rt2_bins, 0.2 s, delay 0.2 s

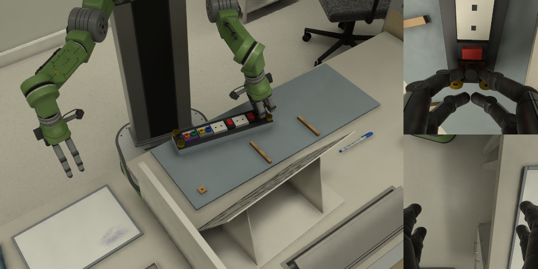R 407 -428 92, 0 0 -100, 97 25 0, 126, tips 18 -74 147, 18 74 147, -18 74 147, -18 -74 147. L 450 203 78, 0 26 -97, -100 1 0, 17, tips 19 17 146, 18 -16 147, -18 -8 143, -18 8 144. Base. Camera 1370 -361 1129, -63 24 -74, 37 93 -2

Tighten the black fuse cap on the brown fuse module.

0 128 128 128 128 128 128 0 128 128 128 128 128 128 128 128 128 128 128 128 130 129 128 128 128 99 255 128 127 127 128 134 125 128 133 126 128 122 126 128 128 128
